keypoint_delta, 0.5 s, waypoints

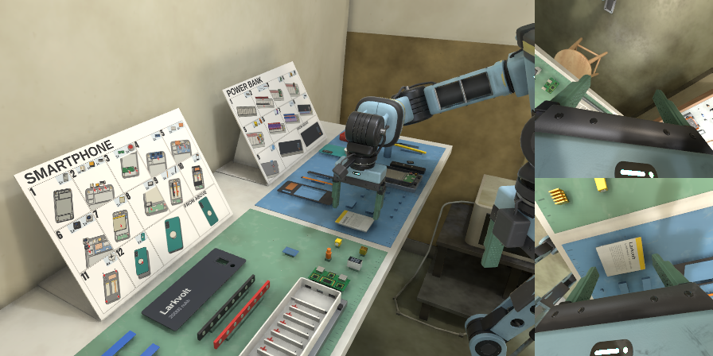R 216 552 894, 0 100 0, -86 0 51, 94. L 317 377 416, 0 100 0, 8 0 -100, 110. Base. Camera 1418, 0 46 89, 100 0 0

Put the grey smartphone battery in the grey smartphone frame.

R501523497499500498499500498 L500500501 B500500500
